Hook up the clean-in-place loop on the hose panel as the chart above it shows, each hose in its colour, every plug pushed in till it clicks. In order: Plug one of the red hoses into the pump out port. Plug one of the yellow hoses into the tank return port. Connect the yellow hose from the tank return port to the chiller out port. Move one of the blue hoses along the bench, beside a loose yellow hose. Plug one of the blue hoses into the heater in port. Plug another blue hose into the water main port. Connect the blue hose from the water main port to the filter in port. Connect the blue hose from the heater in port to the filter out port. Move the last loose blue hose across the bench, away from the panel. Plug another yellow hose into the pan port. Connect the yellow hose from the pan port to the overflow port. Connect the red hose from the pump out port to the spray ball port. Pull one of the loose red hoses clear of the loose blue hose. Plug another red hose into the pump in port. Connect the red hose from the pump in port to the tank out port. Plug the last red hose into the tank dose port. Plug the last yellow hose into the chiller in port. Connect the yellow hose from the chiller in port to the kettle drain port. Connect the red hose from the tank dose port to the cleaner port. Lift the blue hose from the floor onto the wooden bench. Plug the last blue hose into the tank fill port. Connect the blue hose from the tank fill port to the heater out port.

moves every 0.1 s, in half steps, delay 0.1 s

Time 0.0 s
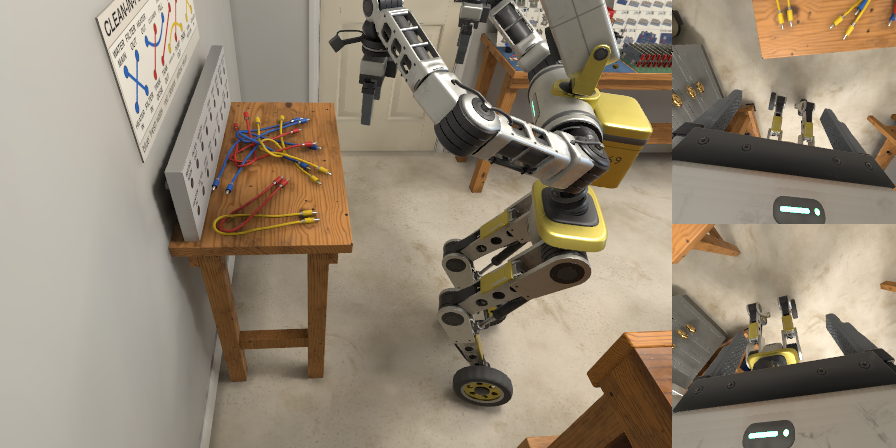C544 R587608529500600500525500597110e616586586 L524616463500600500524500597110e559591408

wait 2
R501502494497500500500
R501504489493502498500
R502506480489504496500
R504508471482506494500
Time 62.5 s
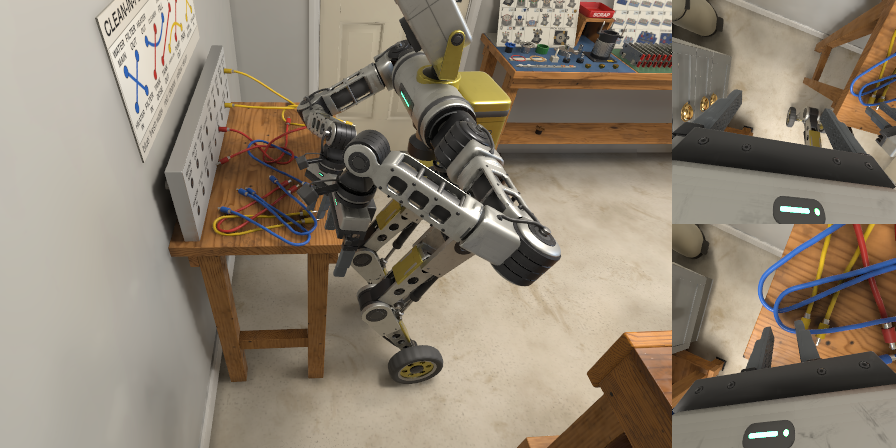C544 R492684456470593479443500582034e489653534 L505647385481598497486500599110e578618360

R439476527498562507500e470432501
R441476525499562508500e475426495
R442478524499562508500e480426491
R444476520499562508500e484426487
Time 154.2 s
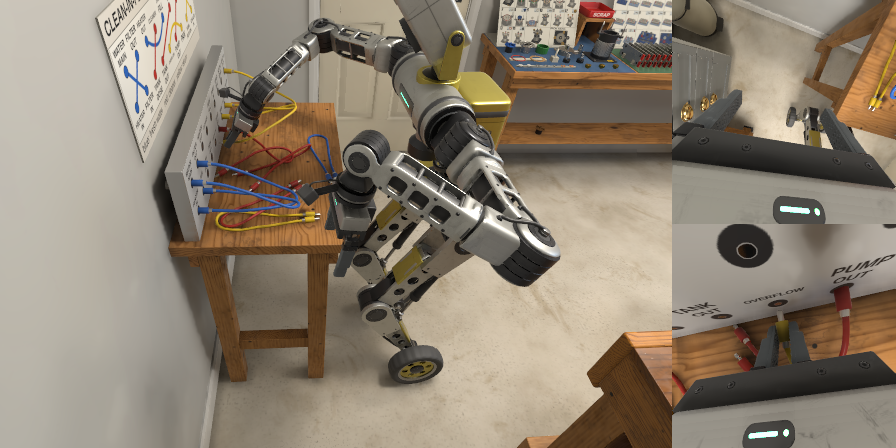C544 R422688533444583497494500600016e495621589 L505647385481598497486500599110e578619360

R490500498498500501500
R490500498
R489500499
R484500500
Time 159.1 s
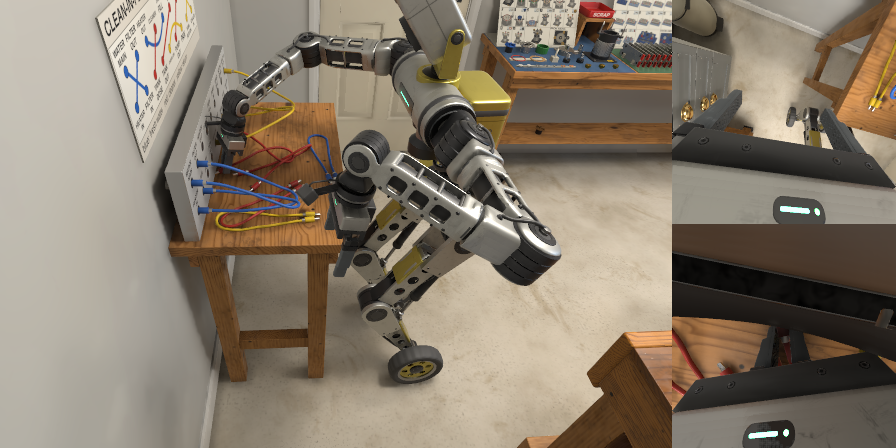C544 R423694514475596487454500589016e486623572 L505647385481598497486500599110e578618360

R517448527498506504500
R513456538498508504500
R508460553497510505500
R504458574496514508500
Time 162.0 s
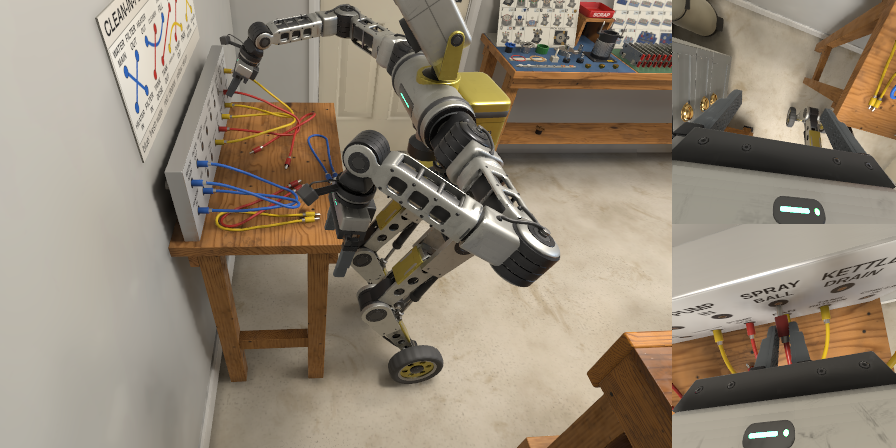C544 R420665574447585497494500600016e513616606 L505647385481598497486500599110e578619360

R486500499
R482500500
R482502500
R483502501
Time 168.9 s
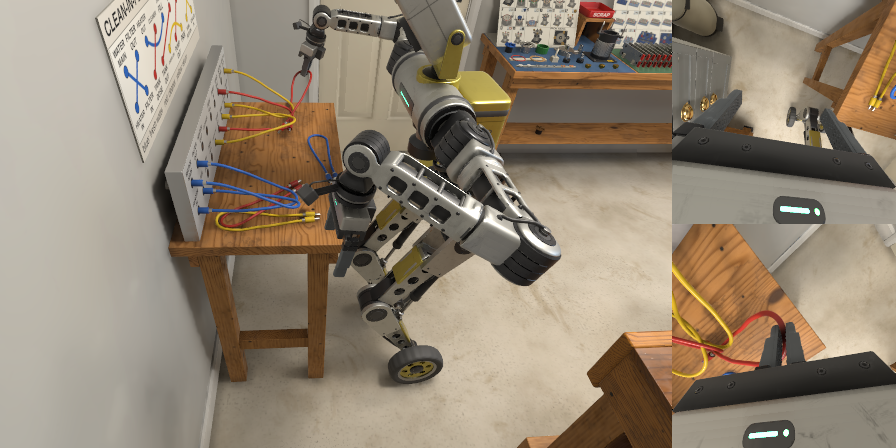C544 R478667628468594509540504592008e567626617 L505647385481598497486500599110e578618360

R493434514496504514500e497508500
R488432505497504515500e490508500
R486432499499504514500
R486432493500506513500
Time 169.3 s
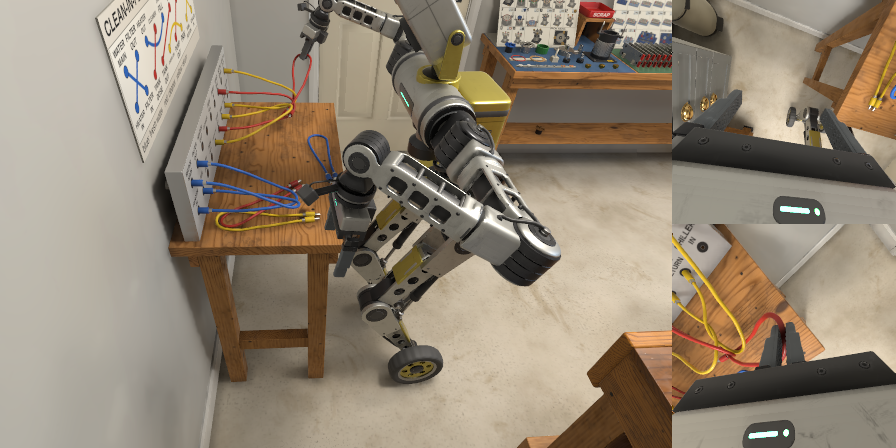C544 R477653631458591507541512590008e566627618 L505647385481598497486500599110e578618360

R487434490500506513500
R485432489500504513500
R485432489499502511500
R485434489499502511500
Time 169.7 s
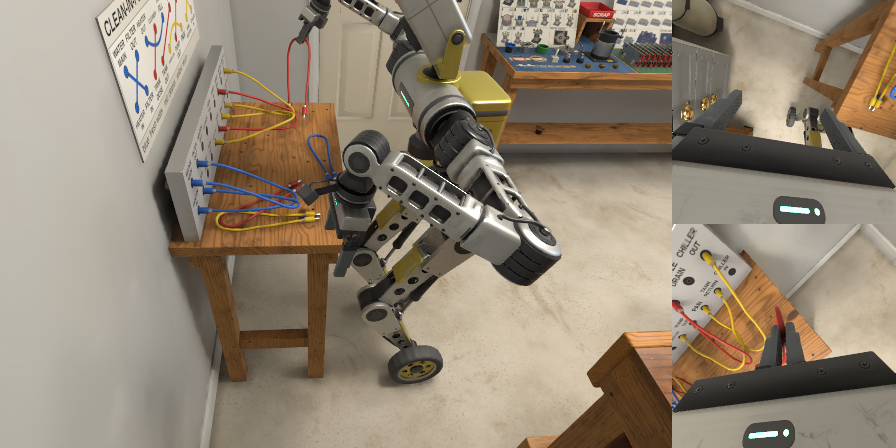C544 R474638629450586509543516589007e563626618 L505647385481598497486500599110e578618360

R487440490499504511500
R493462495
hold
hold
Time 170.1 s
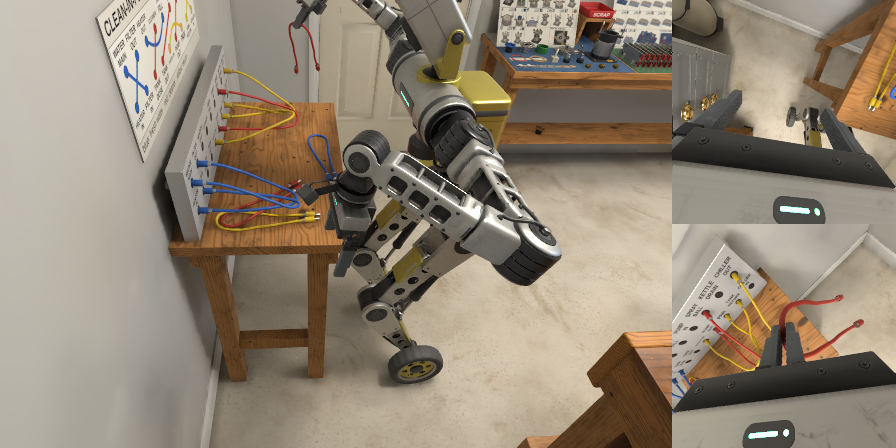C544 R472628627446583509544519588007e560625618 L505647385481598497486500599110e578618360

hold
R499500498
hold
hold
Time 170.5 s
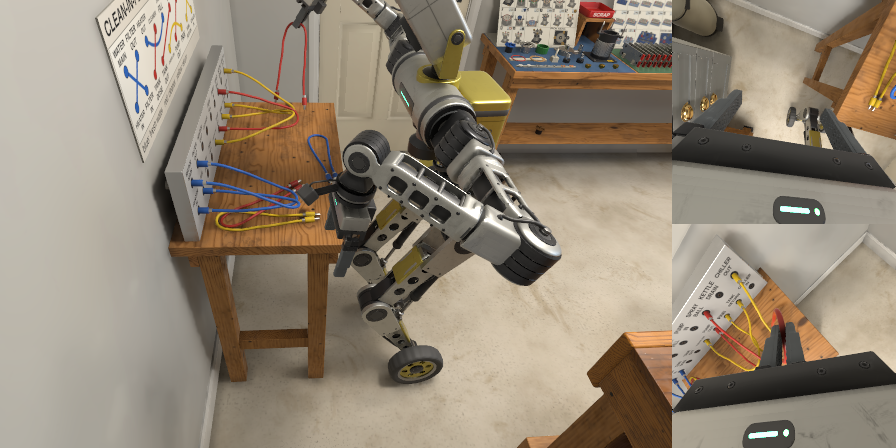C544 R472628627446584509543519588007e560624618 L505647385481598497486500599110e578618360

hold
hold
hold
hold
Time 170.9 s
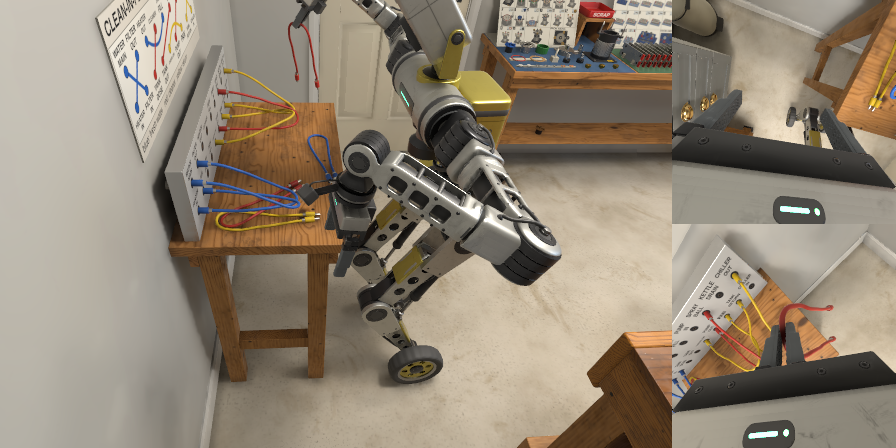C544 R472628627446584509543519588007e560624618 L505647385481598497486500599110e578618360

hold
hold
hold
hold
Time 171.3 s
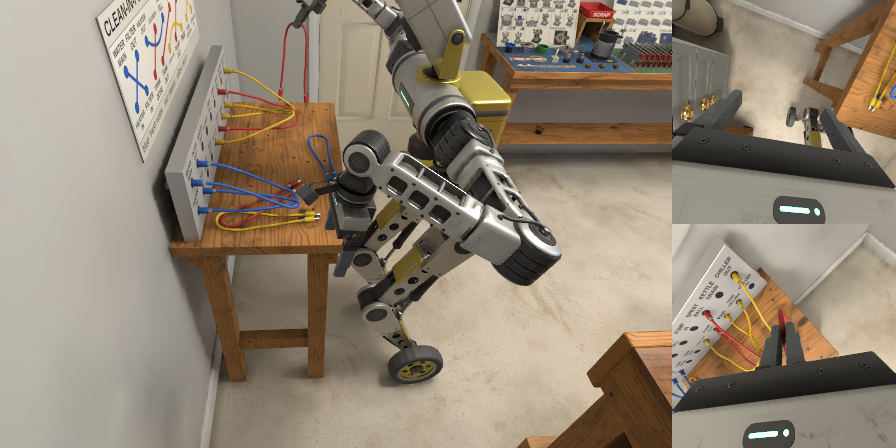C544 R472628627446584509543519588007e560624618 L505647385481598497486500599110e578618360

hold
hold
hold
hold
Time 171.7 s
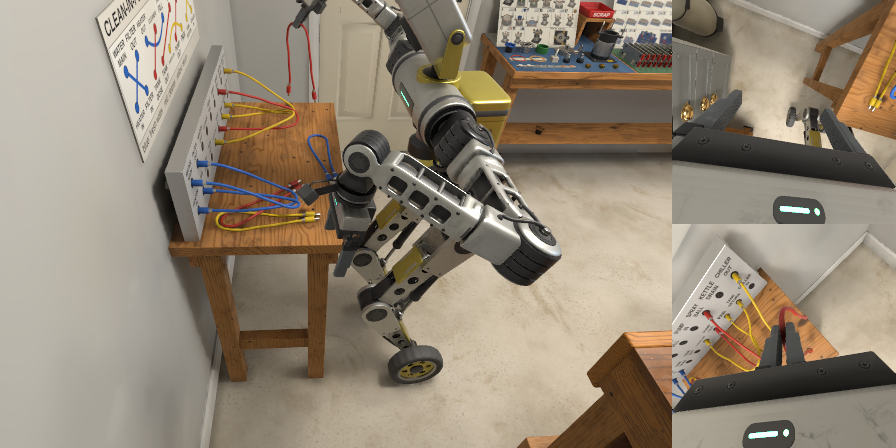C544 R472628627446584509543519588007e560624618 L505647385481598497486500599110e578618360

hold
hold
hold
hold
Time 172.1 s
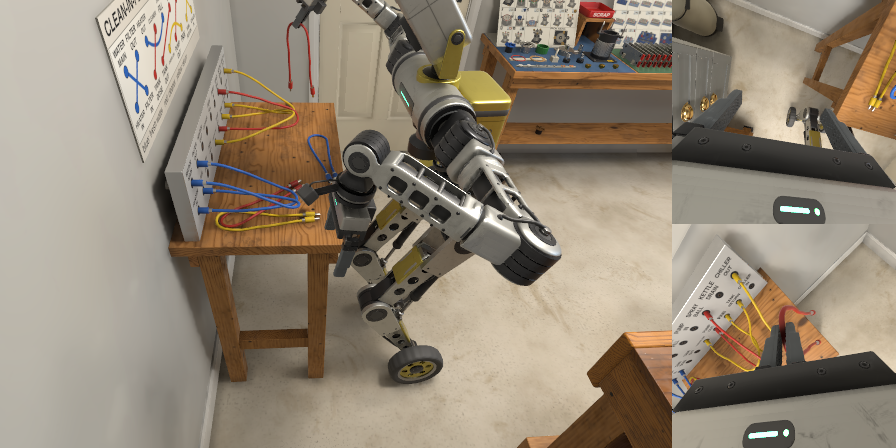C544 R472628627446584509543519588007e560624618 L505647385481598497486500599110e578618360

hold
hold
hold
hold
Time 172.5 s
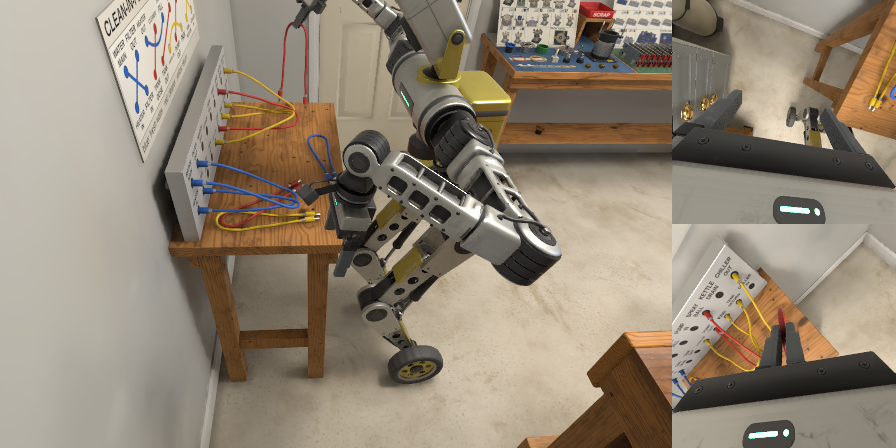C544 R472628627446584509543519588007e560624618 L505647385481598497486500599110e578618360

hold
hold
hold
hold
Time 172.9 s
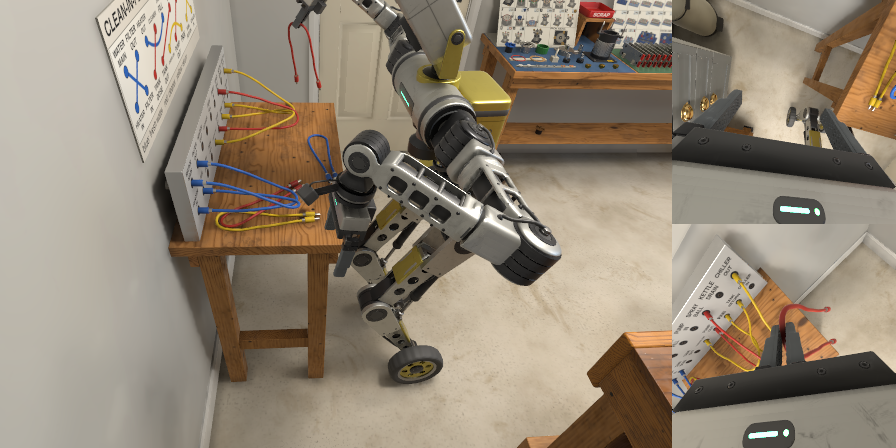C544 R472628627446584509543519588007e560624618 L505647385481598497486500599110e578618360

hold
hold
hold
hold
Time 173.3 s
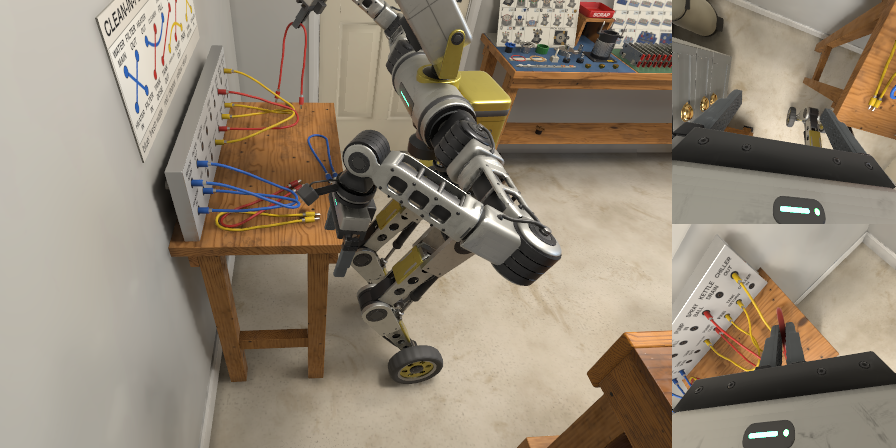C544 R472628627446584509543519588007e560624618 L505647385481598497486500599110e578618360

hold
hold
hold
hold
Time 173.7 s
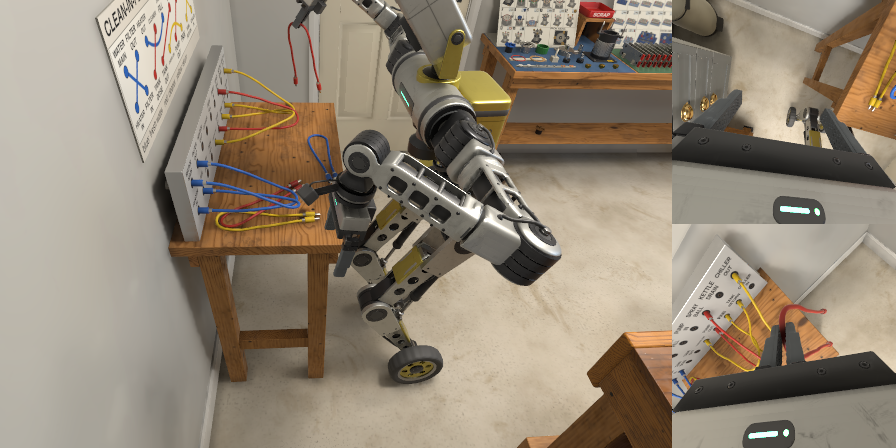C544 R472628627446584509543519588007e560624618 L505647385481598497486500599110e578618360

hold
hold
hold
hold
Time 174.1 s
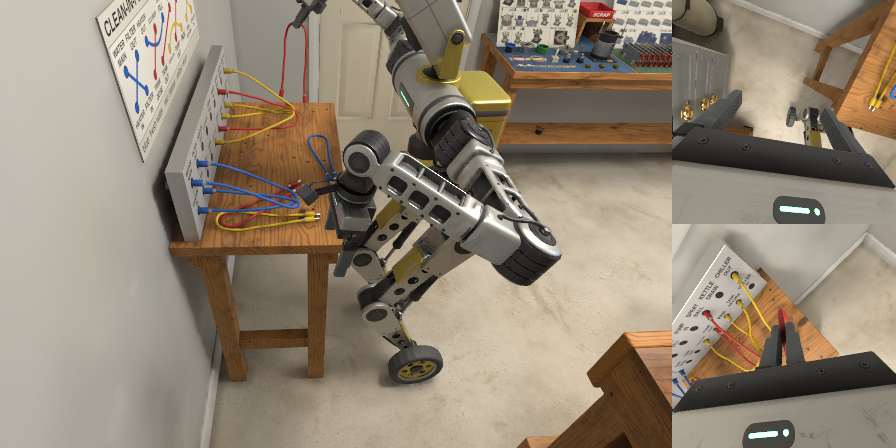C544 R472628627446584509543519588007e560624618 L505647385481598497486500599110e578618360

hold
hold
hold
hold
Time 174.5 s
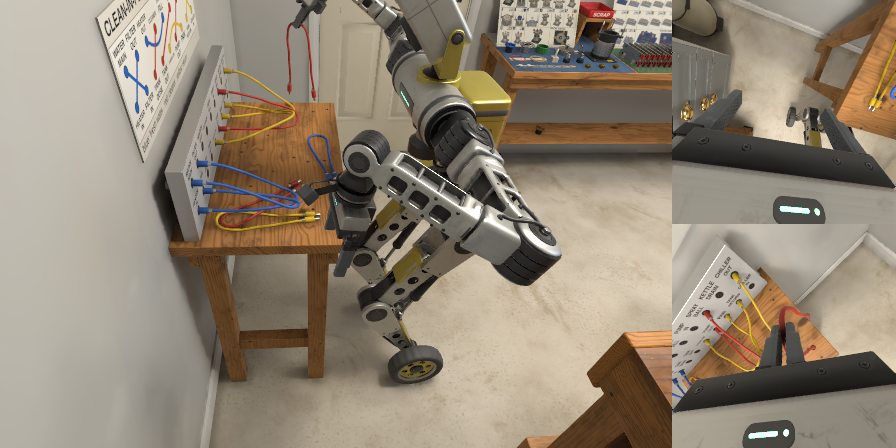C544 R472628627446584509543519588007e560624618 L505647385481598497486500599110e578618360

hold
hold
hold
hold
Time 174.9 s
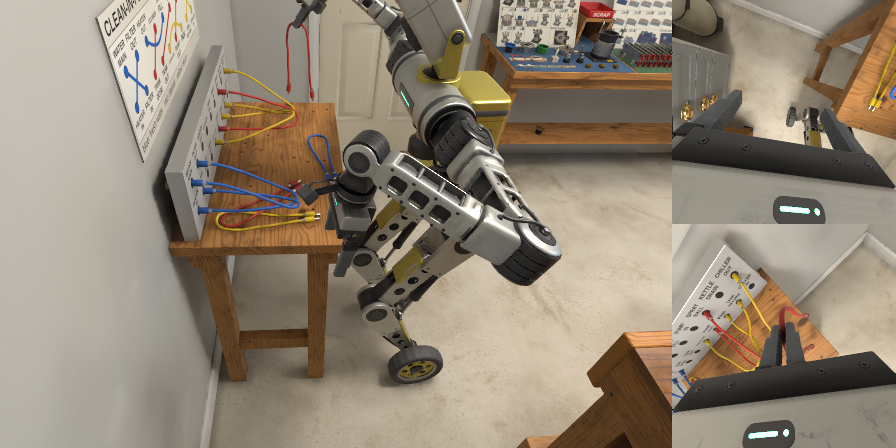C544 R472628627446584509543519588007e560624618 L505647385481598497486500599110e578618360

R498472481499500506500e487502500
R494444464498502510500e473496502
R490428454496502511500
R488428448496502511500
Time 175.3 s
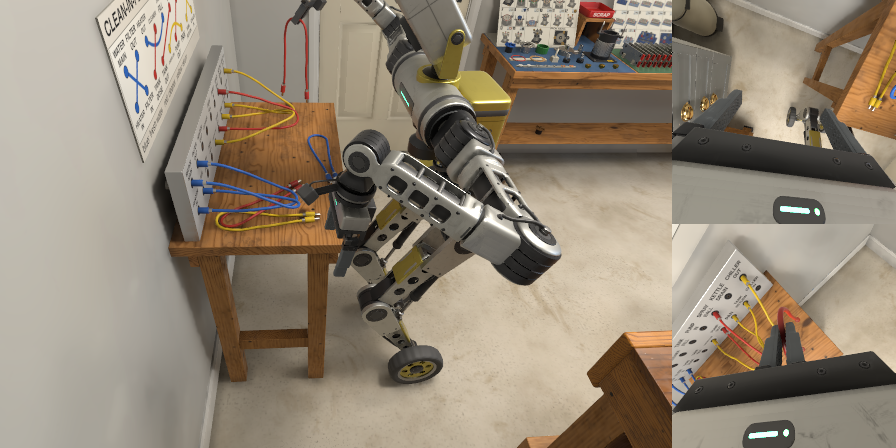C544 R471620622442581509543522587007e555624619 L505647385481598497486500599110e578619360

R488432438497502513500
R486442426496502511500
R486456413496502508500
R484468405497500505500
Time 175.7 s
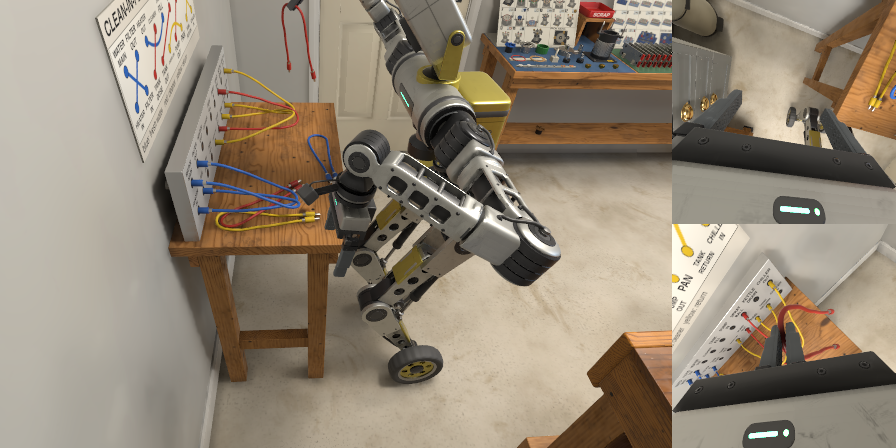C544 R468607608436576508543527586007e546619618 L505647385481598497486500599110e578618360

R484478402495500504500
R484482399494500502500
R485486393496498501500
R484488386496498501500e441462479
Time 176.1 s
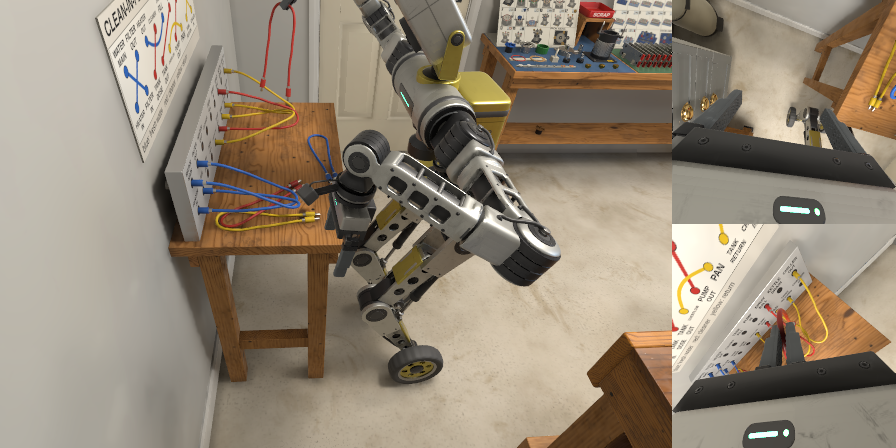C544 R464602586434575506542531585007e534613616 L505647385481598497486500599110e578618360

R484492389
R485494396496500501500
R481502402
R479508406
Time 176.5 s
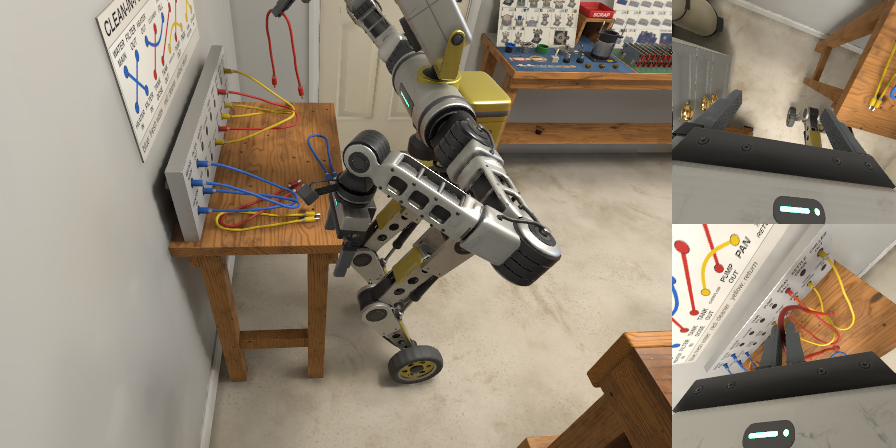C544 R461601563434575504542533584007e521605609 L505647385481598497486500599110e578618360

R475514412499498498500
R471516420500498497500e450474458
R469516427500498497500
R472516428500498497500
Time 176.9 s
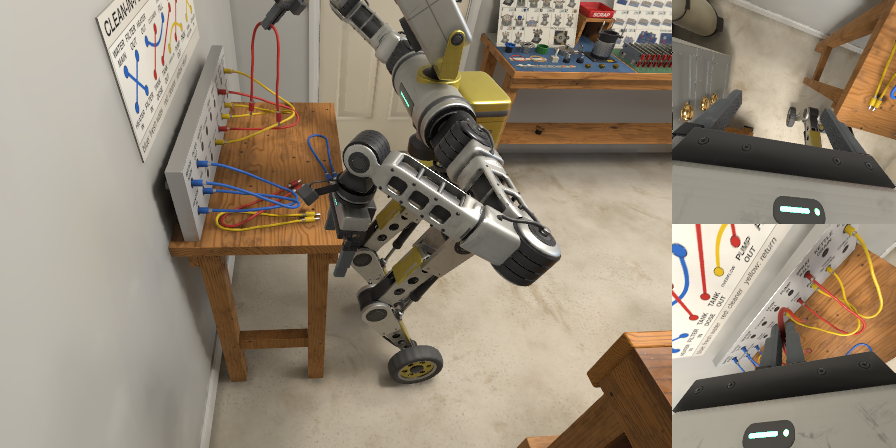C544 R455604544435576503542532585007e509599599 L505647385481598497486500599110e578618360

R473520429499498496500
R474518431
R476520429500498497500
R477524428499498496500
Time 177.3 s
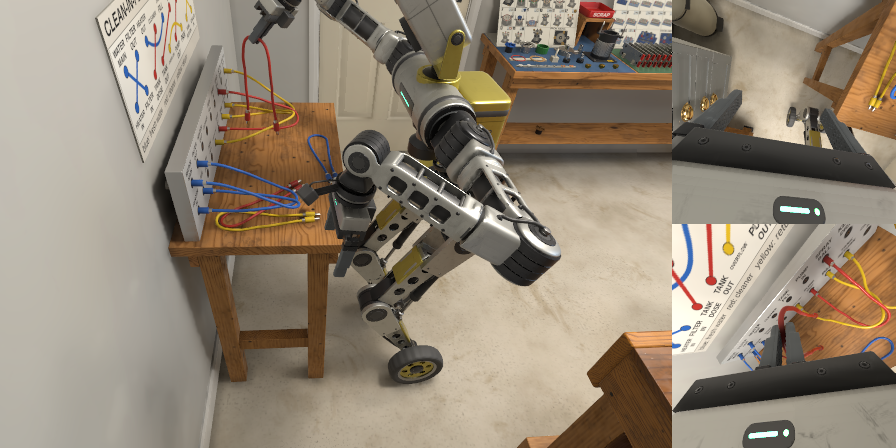C544 R449608529437578502542532585007e499597588 L505647385481598497486500599110e578618360

R481534436498500494500
R487544449498500491500e476502465
R493552467497500490500
R499558480497502490500
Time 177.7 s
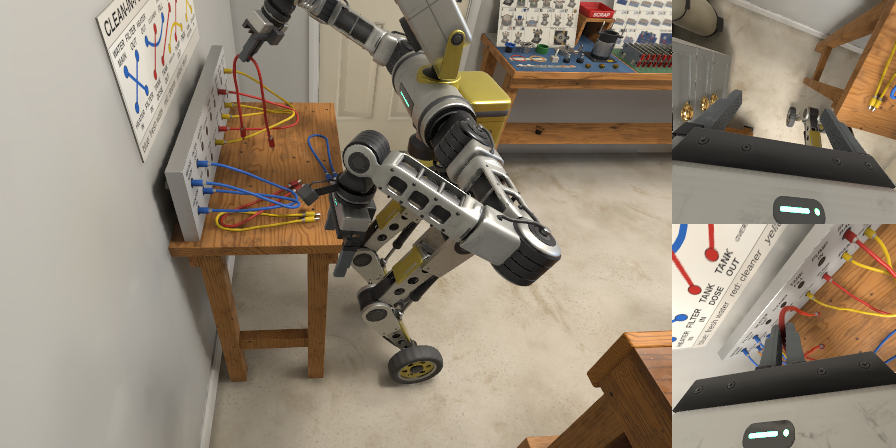C544 R445616516442581502544530585007e494598580 L505647385481598497486500599110e578618360

R501562489497502490500
R502562493497502490500
R507564496497504487500
R516566500497506487500
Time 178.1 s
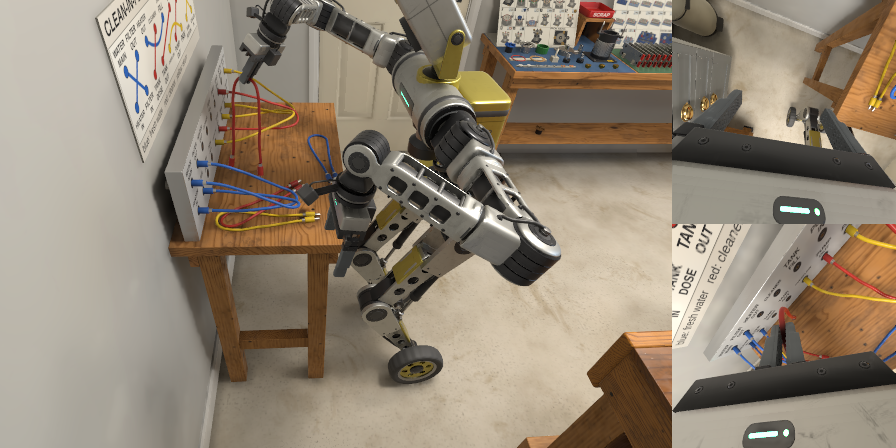C544 R445629514448585501548528583007e492604580 L505647385481598497486500599110e578618360

R528566508499506486500
R538564515499508483500e507524521
R545566520499510480500e509518521
R548568520500510482500
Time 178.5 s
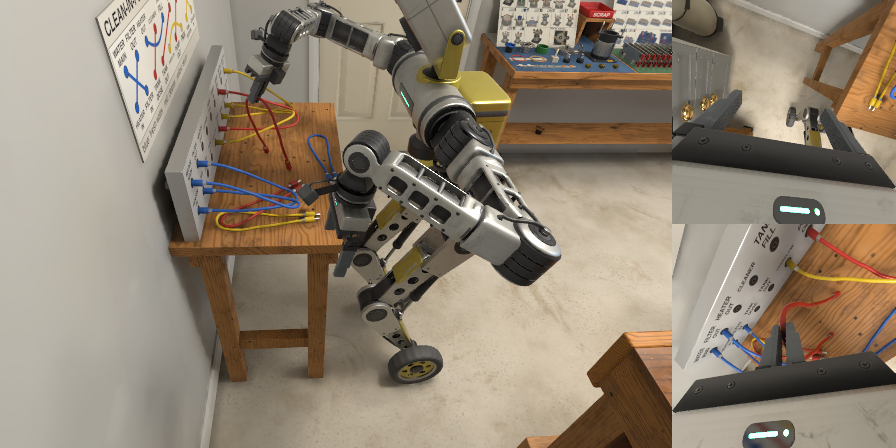C544 R452643516458591502555524580007e493609584 L505647385481598497486500599110e578618360

R549566525500510482500
R548564528500510482500
R550562529499512483500
R550562526499512483500
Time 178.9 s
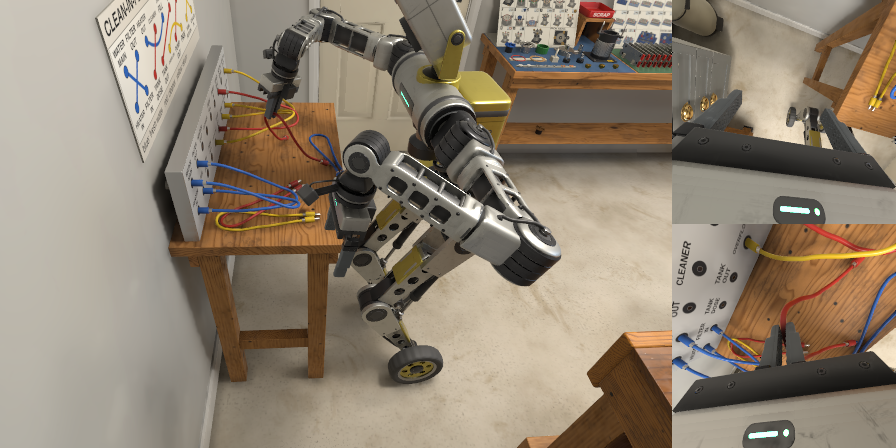C544 R462658521471596505564516575007e496615589 L505647385481598497486500599110e578618360

R545558523497510484500
R539556522499510486500
R535552520500510490500
R532550517499508493500
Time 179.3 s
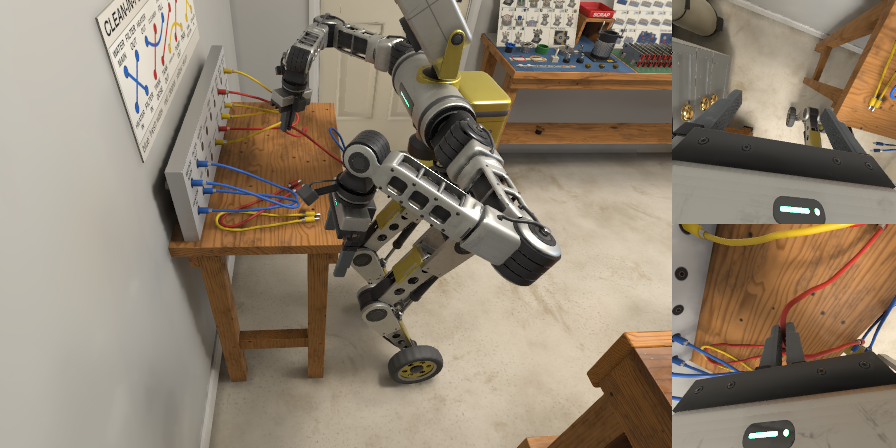C544 R472670526482598505571509570007e499621594 L505647385481598497486500599110e578618360

R528546516499508493500
R527542517499508493500
R527540517498508494500
R530540517498508494500e518508516
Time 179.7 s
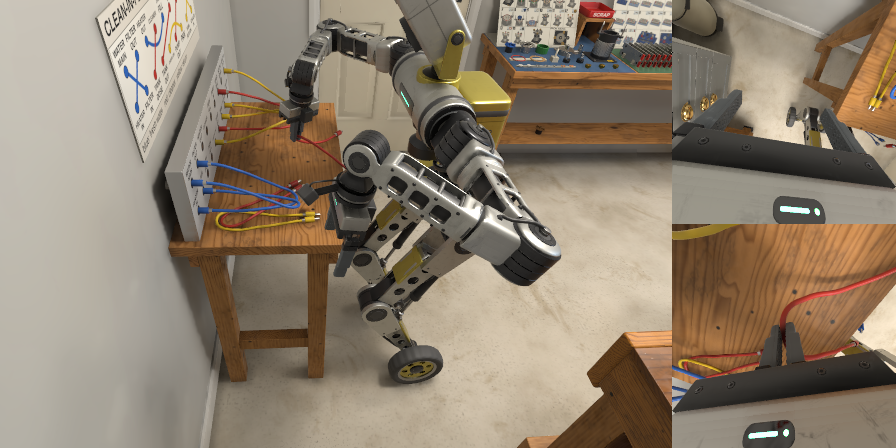C544 R478680530487599505576506565007e503625598 L505647385481598497486500599110e578618360

R528542518499508493500
R526544520499508493500
R528542518498508494500
R530540517499508496500
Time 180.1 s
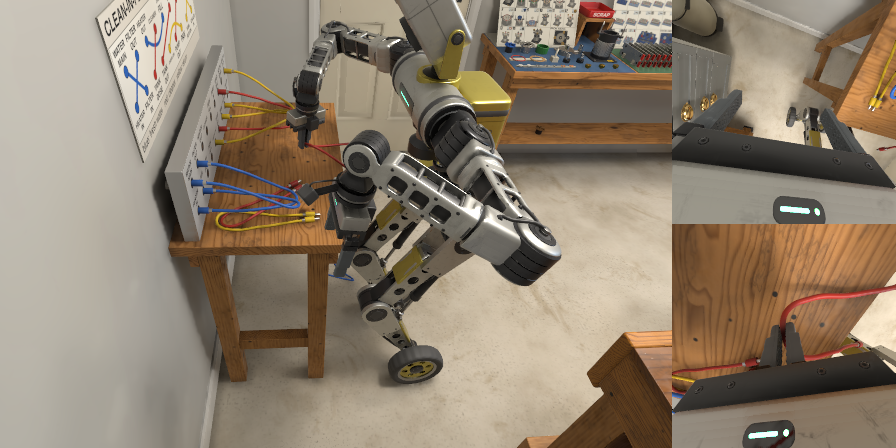C544 R484689534493600505580503560007e507627601 L505647385481598497486500599110e578618360

R530542517498508494500
R527540517499508493500
R517524512
R505508503
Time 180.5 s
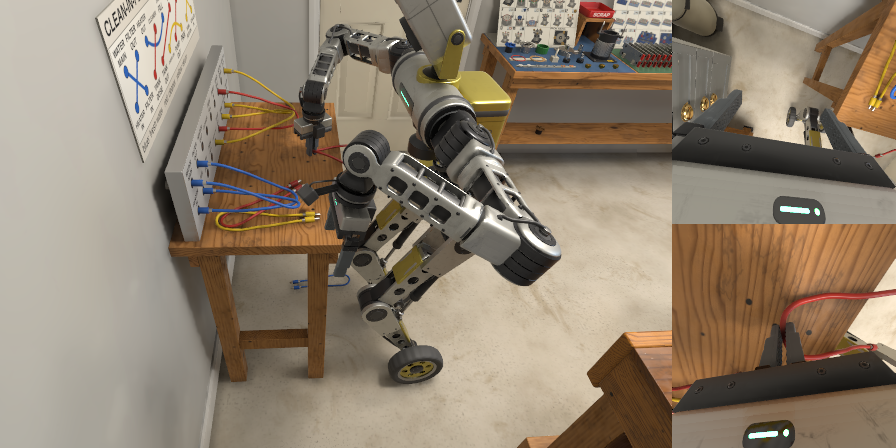C544 R490698537497600505583500556008e511630603 L505647385481598497486500599110e578618360

hold
hold
R500500500
hold
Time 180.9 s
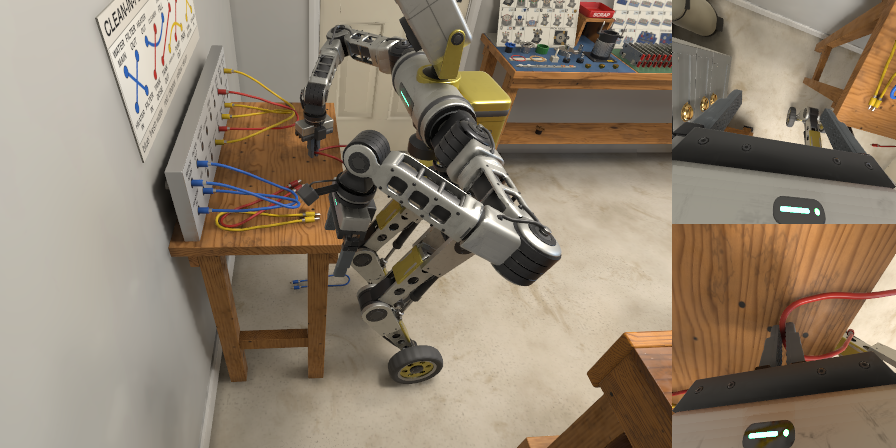C544 R490698538497600505583500555008e511630603 L505647385481598497486500599110e578618360

hold
hold
hold
hold
